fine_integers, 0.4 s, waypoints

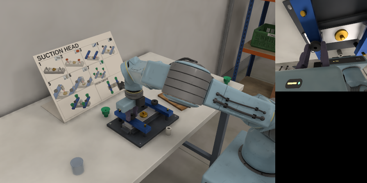R 508 193 935, 0 0 -100, 0 -100 0, 28. Base. Camera -38 772 1535, 57 -63 -53, -74 -67 0
50842,19277,93460,-31411,4,19,2818,0,0,0

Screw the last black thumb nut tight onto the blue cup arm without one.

50142,19451,93460,-30502,7491,3,2050,0,6,2
